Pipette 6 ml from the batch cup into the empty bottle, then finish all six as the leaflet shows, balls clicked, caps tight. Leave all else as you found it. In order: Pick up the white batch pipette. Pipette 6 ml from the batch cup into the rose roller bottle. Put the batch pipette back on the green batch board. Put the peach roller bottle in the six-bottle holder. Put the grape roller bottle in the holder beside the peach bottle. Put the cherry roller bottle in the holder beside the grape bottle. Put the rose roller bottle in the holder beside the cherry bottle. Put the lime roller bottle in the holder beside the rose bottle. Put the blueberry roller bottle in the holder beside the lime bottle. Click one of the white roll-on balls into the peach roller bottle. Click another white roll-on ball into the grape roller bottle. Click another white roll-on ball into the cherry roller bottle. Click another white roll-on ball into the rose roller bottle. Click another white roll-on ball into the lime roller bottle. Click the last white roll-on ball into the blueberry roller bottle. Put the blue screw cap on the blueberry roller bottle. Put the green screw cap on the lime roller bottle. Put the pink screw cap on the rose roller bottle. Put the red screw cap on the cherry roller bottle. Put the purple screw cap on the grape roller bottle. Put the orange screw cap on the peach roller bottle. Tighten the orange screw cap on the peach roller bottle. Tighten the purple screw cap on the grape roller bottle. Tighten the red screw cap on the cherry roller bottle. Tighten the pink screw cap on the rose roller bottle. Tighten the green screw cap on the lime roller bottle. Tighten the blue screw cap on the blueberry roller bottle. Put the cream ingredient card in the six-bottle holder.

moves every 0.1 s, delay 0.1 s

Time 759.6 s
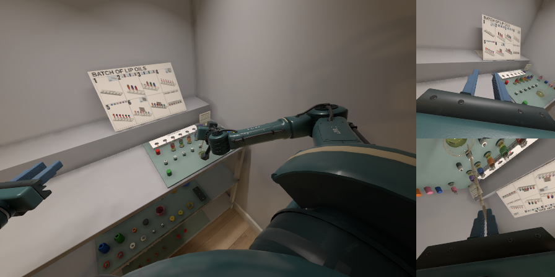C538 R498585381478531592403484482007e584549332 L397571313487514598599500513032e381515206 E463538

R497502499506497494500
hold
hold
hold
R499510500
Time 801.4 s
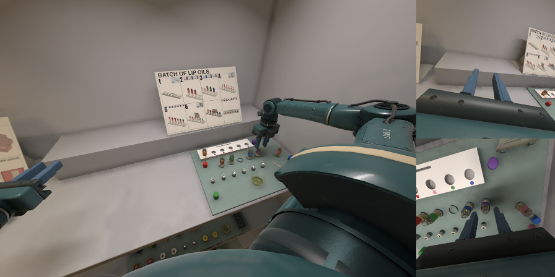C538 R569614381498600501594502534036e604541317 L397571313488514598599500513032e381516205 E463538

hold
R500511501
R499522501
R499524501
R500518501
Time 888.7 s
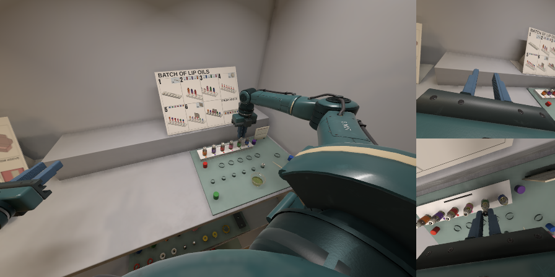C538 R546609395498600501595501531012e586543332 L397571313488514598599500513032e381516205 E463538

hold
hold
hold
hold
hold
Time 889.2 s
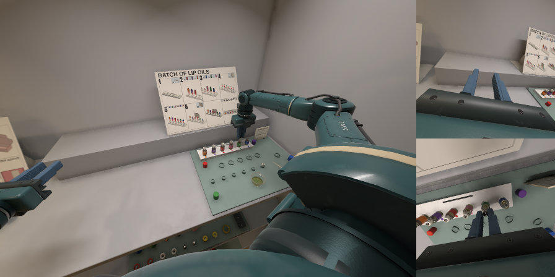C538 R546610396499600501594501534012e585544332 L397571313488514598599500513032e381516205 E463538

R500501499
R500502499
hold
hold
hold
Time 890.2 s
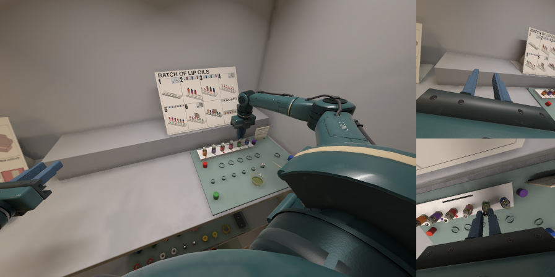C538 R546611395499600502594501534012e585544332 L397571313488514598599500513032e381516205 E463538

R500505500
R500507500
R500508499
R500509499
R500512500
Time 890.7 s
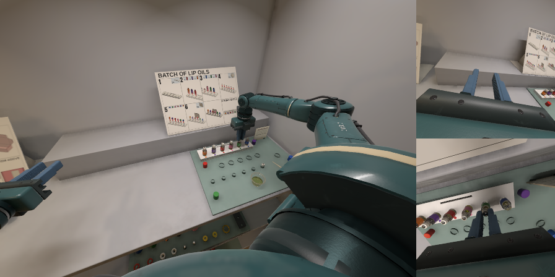C538 R546613395498600502594501534012e585545332 L397571313488514598599500513032e381516206 E463538

R501512500
hold
hold
hold
hold
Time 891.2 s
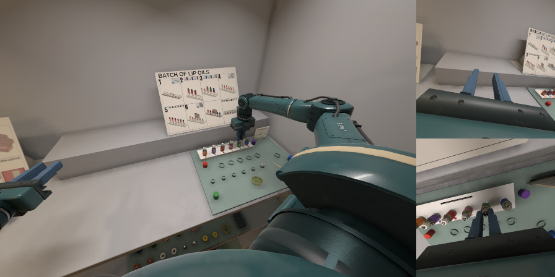C538 R546614396498600503594501534012e585545333 L397571313488514598599500513032e381516206 E463538

R501510499
R501505499
R501498499
R501494499
R501492499
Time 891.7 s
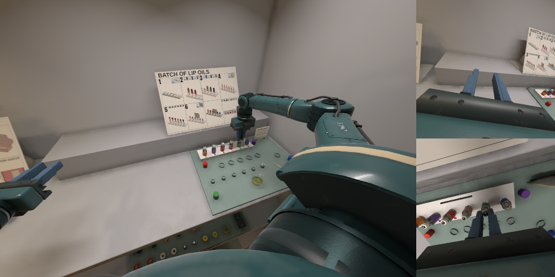C538 R546613395499600502594501534012e585545332 L397571313488514598599500513032e381516205 E463538

hold
R500498499
hold
hold
R500504500
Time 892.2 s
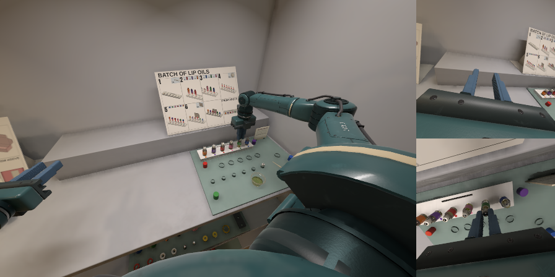C538 R546611395499600502594501534012e586544332 L397571313488514598599500513032e381516205 E463538

R500509501500500500515
R500508501500500500509
hold
hold
R500499499500500500506
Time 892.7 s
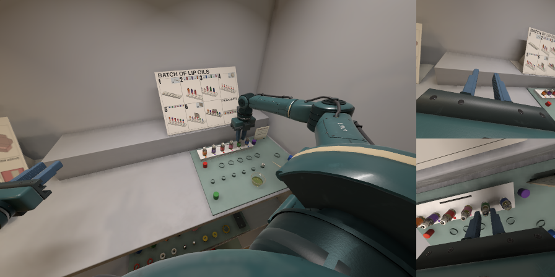C538 R546614395499600502594501534021e585545332 L397571313488514598599500513032e381516205 E463538

R501491497500505500500
R504484494500512500500
R513490483500518500500
R523500471500521500500
R528507464500522500500
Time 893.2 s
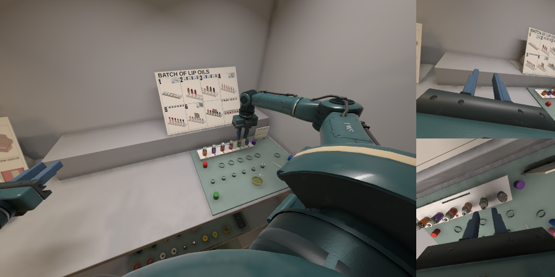C538 R548610391499600502598501519027e590543329 L397571313488514598599500513032e381516205 E463538

R529508462499523501500
R528509461499523501500
R528510461499523500500
R525510463500522500500e524493470
R521511468500522500500e520496473
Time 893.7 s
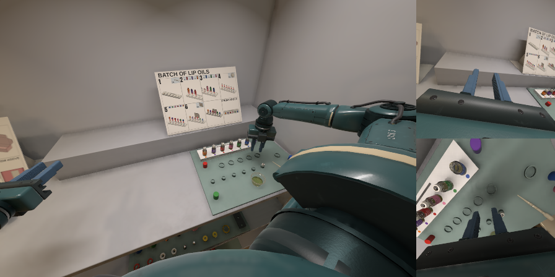C538 R563614372499600502598501478027e607540313 L397571313488514598599500512032e381516205 E463538

R513513479500519500500
R506514490499515500500
R503511497499509500500
R501506500
R500502500
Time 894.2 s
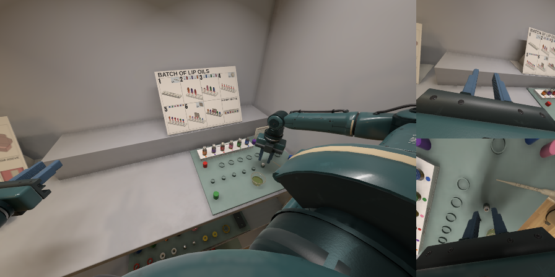C538 R569620362500600502587501450027e612538306 L397571313488514598599500513032e381515205 E463538

hold
hold
hold
hold
R501505499
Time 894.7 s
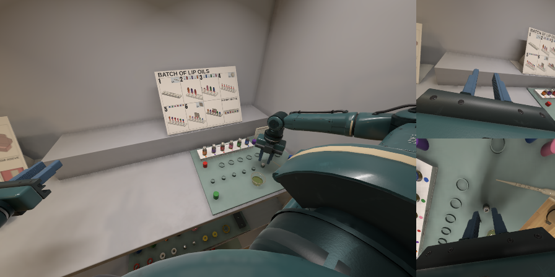C538 R569620362500600502586501450027e612538306 L397571313488514598599500513032e381515205 E463538

R501510499
R501512499
R500510500500500500480
R499506500
hold
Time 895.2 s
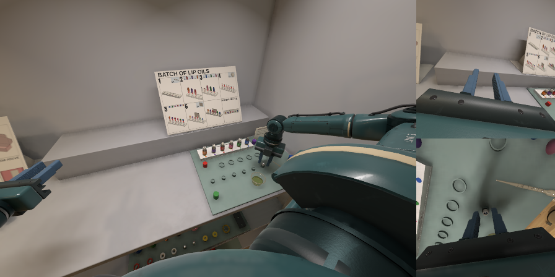C538 R570624361500600502586501450027e611538307 L397571313488514598599500513032e381515205 E463538

R500500500
hold
hold
R500498500500499500500
R501490501500494500500
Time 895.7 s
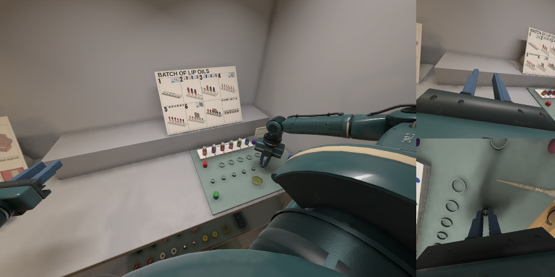C538 R570625361500600502586501450012e611538307 L397571313488514598599500513032e381515205 E463538

R500480504500488500500
R496476516500483500500
R491478529500479500500
R487484538500477500500
R485488542500477500500
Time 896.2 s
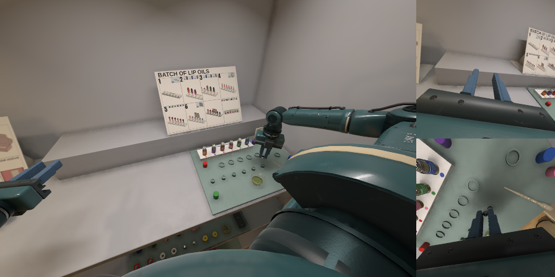C538 R568616368499600502596501471012e609539309 L397571313488514598599500513032e381515205 E463538

R484489543500478500500
R484488544500478500500e471504531
R485488543501477499500e469501529
R487489539501477499500
R491496529501481500500
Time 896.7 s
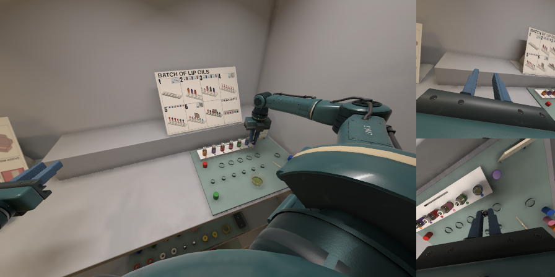C538 R560610390498600501599502512012e595542325 L397571313487514598599500513032e381516205 E463538

R495503518501485500500
R498505509501491500500
R500504503
hold
hold
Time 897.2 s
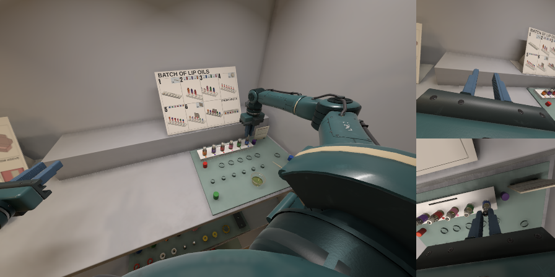C538 R557610399498600501594501534012e587543331 L397571313488514598599500513032e381516205 E463538

R500500500
hold
hold
R501501500
R501502500
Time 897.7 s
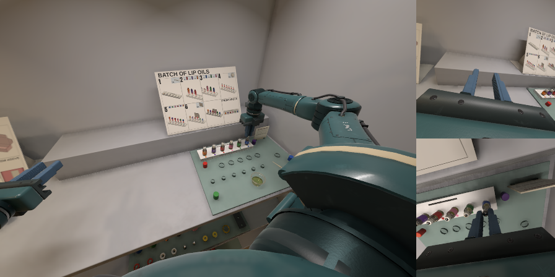C538 R557610399498600501594501534012e587543331 L397571313488514598599500513032e381516205 E463538

R501504500
R501506500
R501506499
R500506499
R501507500
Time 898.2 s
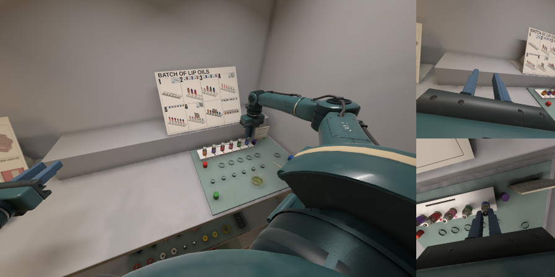C538 R558612399498600501594501534012e587544331 L397571313488514598599500513032e381516205 E463538

R501508500
R501509499
R501511499
R501511500499500499500
hold
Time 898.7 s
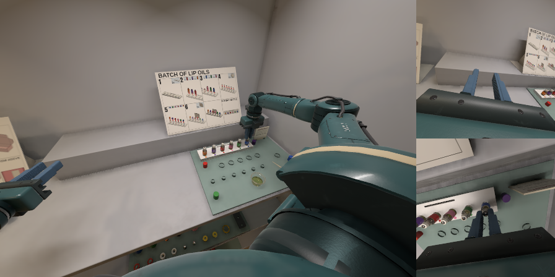C538 R558614400497600502594502534012e587544331 L397571313488514598599500513032e381516206 E463538

hold
R502511499
hold
R502510499
R501504499
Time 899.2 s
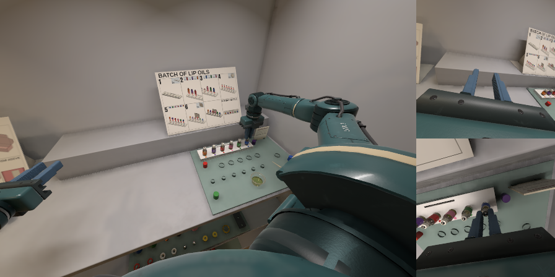C538 R558614400498600502594501534012e587544332 L397571313488514598599500513032e381516206 E463538

R501498499
R501494499
R501491500
hold
R500498500
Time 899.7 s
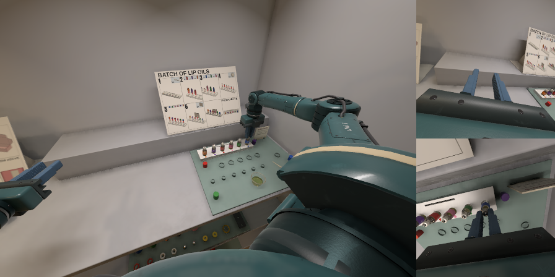C538 R558612399498600501594501534012e587544331 L397571313488514598599500513032e381516205 E463538

hold
hold
R500505500
R500510501500500500515
R500509501500500500509
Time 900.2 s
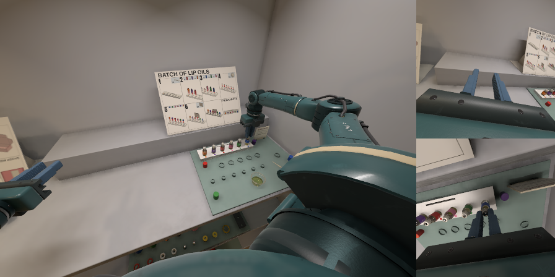C538 R558612399498600501594501534012e587544331 L397571313488514598599500513032e381516205 E463538

hold
hold
R501498499500499500513
R503490498500496500500
R508483496500492500500
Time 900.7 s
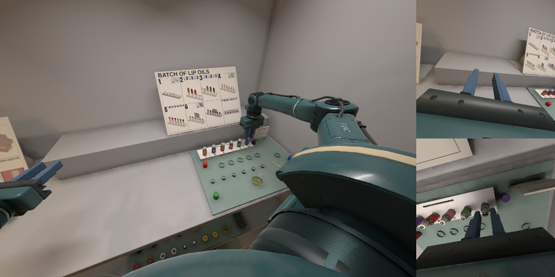C538 R558614399498600501594501534025e587544331 L397571313488514598599500513032e381516205 E463538

R522489490500489500500
R537501483500487500500
R544508479500485500500
R544508477500485500500
R546509476500485500500
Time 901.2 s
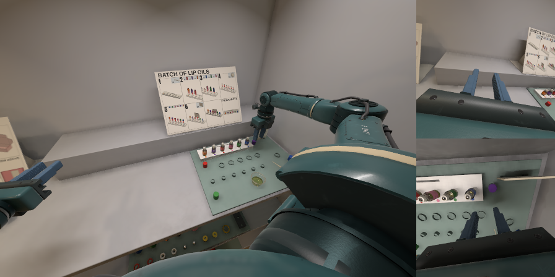C538 R571611393498600501585501553034e597542323 L397571313488514598599500512032e381516205 E463538

R548510475500485500500
R548509476499485500500
R547508478499485500500
R544508479500485500500e516496478
R540508480500486500500e514498479
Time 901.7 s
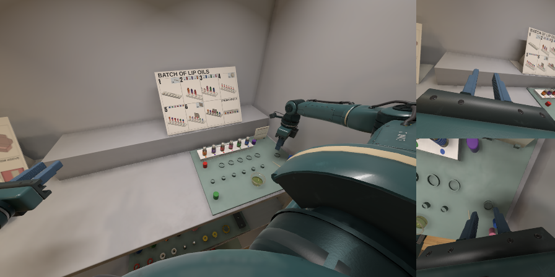C538 R596616381498600500567501574034e609538310 L397571313488514598599500512032e381516205 E463538

R529509485500487500500
R518510491500490500500
R507509496500494500500
R503506499
hold
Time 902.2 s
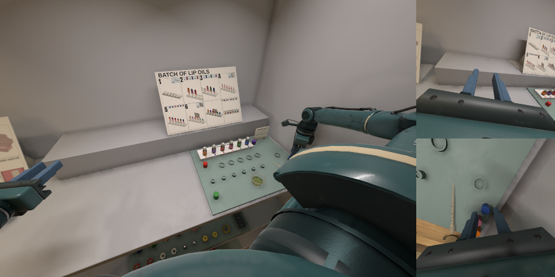C538 R609620374498600500551501586034e613538303 L397571313488514598599500513032e381516205 E463538

R501502500499501500500
hold
hold
hold
R501507500
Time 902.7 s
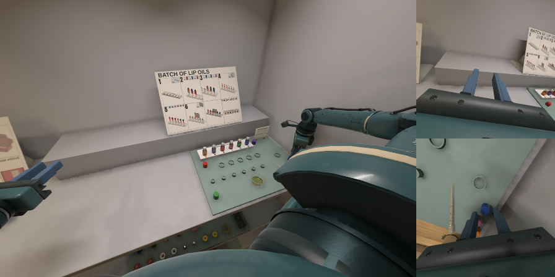C538 R609621374499600500551500586034e613538304 L397571313488514598599500513032e381516205 E463538

R502513500
R502516500
R502514500499501501479
R502509500
hold
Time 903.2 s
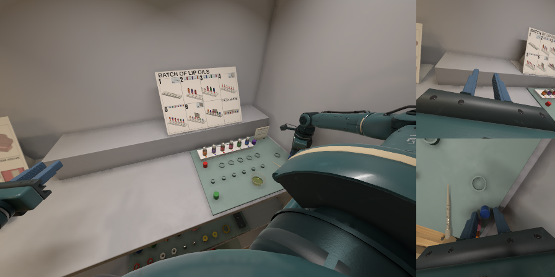C538 R609625374500600501551500586030e612538306 L397571313488514598599500513032e381516205 E463538

hold
R501500501
R499491501
R495480502499498502500
R482473509500486501500
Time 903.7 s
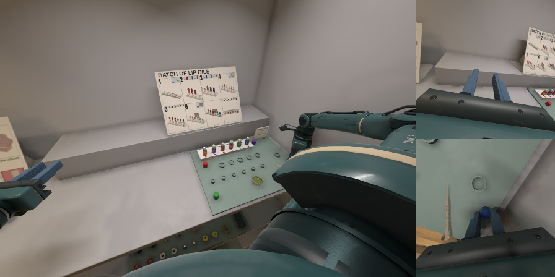C538 R608625374499600500551501586021e612538305 L397571313488514598599500513032e381516205 E463538

R466475516500471501500
R455482522500456500500
R452488525500447500500
R450489526500442500500
R452489526500442500500
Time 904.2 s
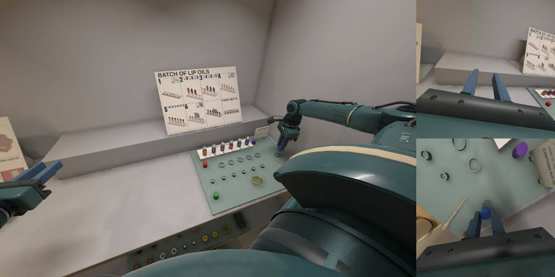C538 R591614382498600499495501600021e608539311 L397571313487514598599500513032e381516205 E463538

R453488525501442500500
R453488524501442500500
R456488523500442500500e471501527
R459489522500442500500e470499525
R469495517501451500500
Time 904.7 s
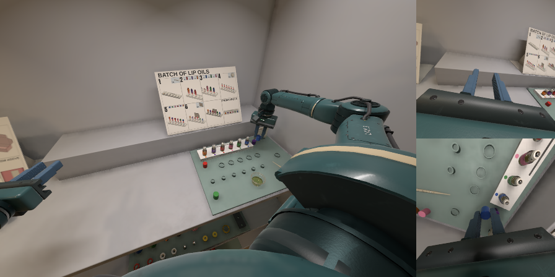C538 R566608394500600498410501544021e594542326 L397571313487514598599500513032e381516205 E463538

R481502510500461500500
R492505504500478500500
R497504501
hold
R500501500500500500500
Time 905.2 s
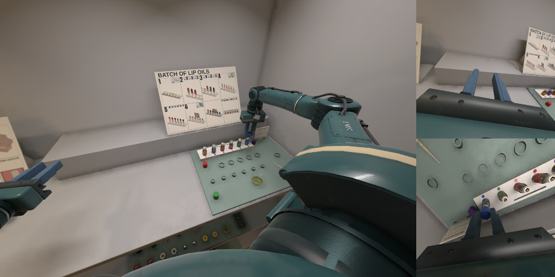C538 R557608399502600499401501489021e587543331 L397571313488514598599500513032e381516205 E463538

hold
hold
hold
R500502497
R499505496
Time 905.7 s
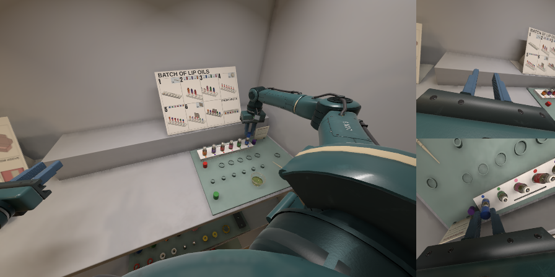C538 R557608399502600499401501489021e587543331 L397571313488514598599500513032e381516205 E463538

R500509497
R500511499
R500511500
R499511500500503500500
R499509500500523500500
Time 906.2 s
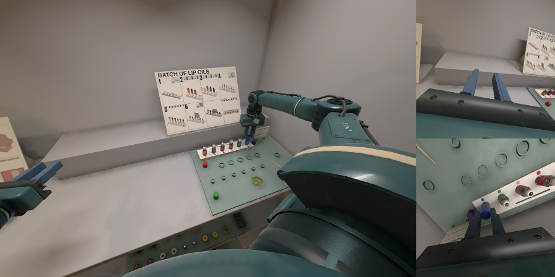C538 R557612398501600499401501489021e587544331 L397571313488514598599500513032e381516205 E463538

R499509500499545500500
R499509500499557500500
R499509500499559500500e498500501
R499509500499559500500e497499502
R500509500499560501500e498500502
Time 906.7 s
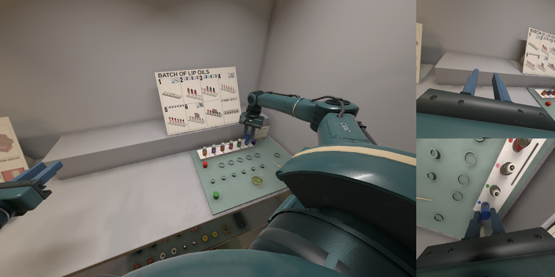C538 R556612399500600499419501559022e587544332 L397571313488514598599500513032e381516206 E463538

R500509500499560500500
R501508501500560500500
R501508501500560500500
R501508500499560500500
R502508500499561500500
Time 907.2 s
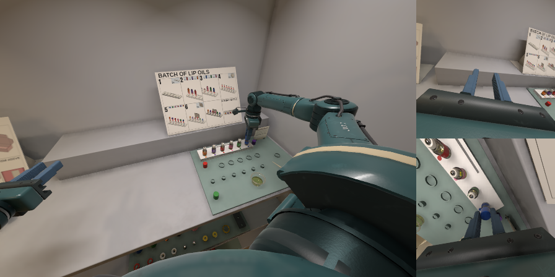C538 R557613400498600500513500599021e586544332 L397571313488514598599500513032e381516206 E463538

R502508500499561500500e499499501
R502508500499560500500
R502508499499559500500
R502508499499559500500
R502508499499561500500
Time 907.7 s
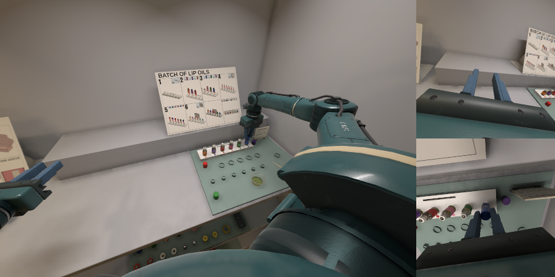C538 R557613400498600502593501536021e586544332 L397571313488514598599500513032e381516206 E463538

R502508499499561500500
R501508499499560500500e500499500
R501508498499560500500e500498500
R501508498499560500500
R501508498499560500500
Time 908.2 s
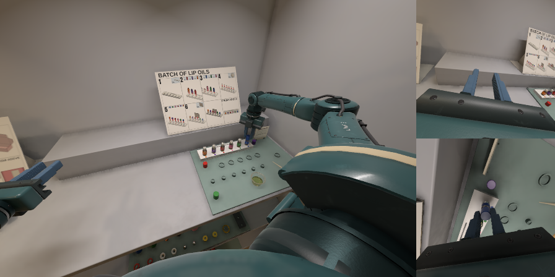C538 R558613399500600503575502434021e587543332 L397571313488514598599500513032e381516206 E463538

R501507498499560500500
R501507498499560500500
R501508498499560500500
R501507498499561500500e500499500
R501507499499556500500e498498502
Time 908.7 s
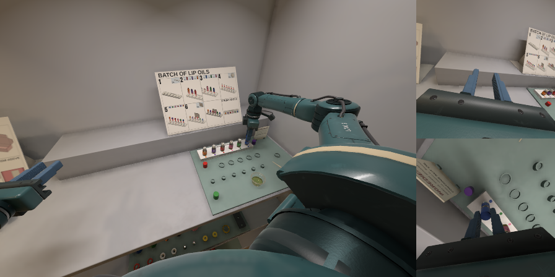C538 R558613398502600502478502402021e587544331 L397571313488514598599500513032e381516206 E463538

R501504499499536500500
R501502499499514500514
R501501499499503500509
hold
hold
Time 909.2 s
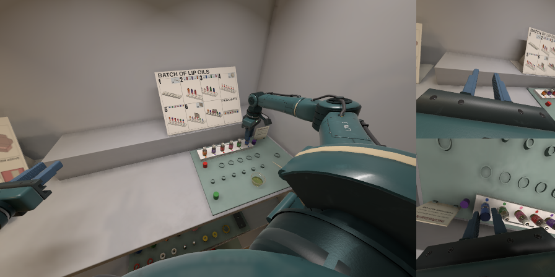C538 R558614398502600500431501427030e587543331 L397571313488514598599500513032e381516205 E463538

hold
hold
R499488500500490500503
R497478497500478500500
R490481484500467500500
R482492469500461500500
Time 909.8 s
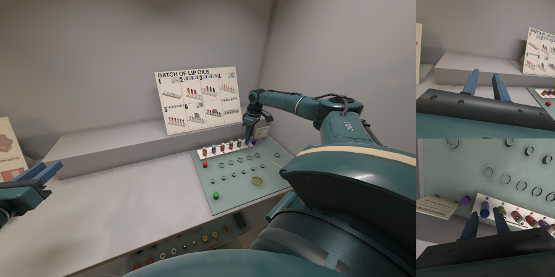C538 R557609397502600500443501418033e588542330 L397571313488514598599500513032e381516205 E463538

R476500460500459500500
R474504456500458500500
R473507454499458500500
R472509454499458500500
R472509454499458500500
